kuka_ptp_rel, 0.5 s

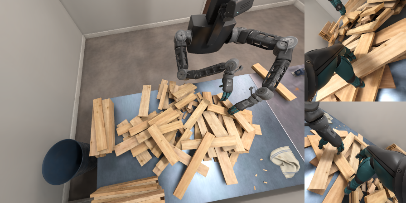R joints 62 -1 -44 97 18 -115 49, 548 37 1019, 0 0 -100, 100 0 0, 96, tips 15 -12 123, 21 106 124, 4 106 125, -13 107 122. L joints -67 144 49 79 146 -37 -60, 647 166 898, 13 1 -99, -35 94 -4, 80, tips 15 1 125, 21 -93 126, 4 -95 125, -12 -95 121. Torso joints 240. Base. Camera 941 -465 1809, -39 -5 -92, 1 100 -6

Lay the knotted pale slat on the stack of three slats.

R: PTP_REL {A1 -0.07, A2 0.03, A3 -0.03, A4 0.03, A5 -0.02, A6 0.05, A7 0.02}
L: PTP_REL {A1 0.03, A2 0.54, A3 -0.98, A4 -0.24, A5 1.44, A6 0.60, A7 -1.10}
L: GRIP(73.4)
L: SET_thumb({thumb_x 0.2, thumb_y -3.8, thumb_z -1.0})
L: SET_index({index_x 0.4, index_y 4.0, index_z -0.7})
L: SET_middle({middle_x -0.4, middle_y 3.5, middle_z 0.0})
L: SET_ring({ring_x 0.0, ring_y 2.9, ring_z 0.0})
